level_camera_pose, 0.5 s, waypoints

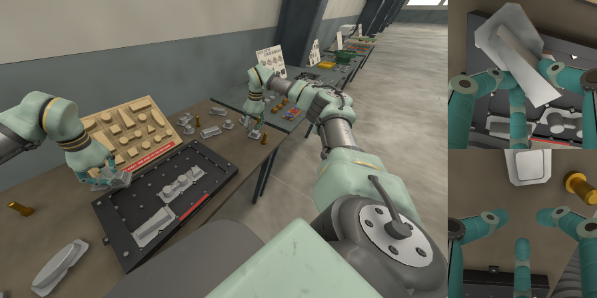R 133 433 614, -1 100 -2, 42 -1 -91, 34, tips 0 -25 146, 22 13 146, -22 13 147. L -371 404 284, 0 100 0, -6 0 100, 18, tips 0 27 147, 6 -10 142, -6 -10 142. Base. Camera 492, 0 69 72, 100 0 0
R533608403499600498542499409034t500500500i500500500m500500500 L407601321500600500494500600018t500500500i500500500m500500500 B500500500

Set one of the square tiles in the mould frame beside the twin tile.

R544614414500600500553500415033m499500500 L436602338500600500560500580004t500464479i498526491m501526491
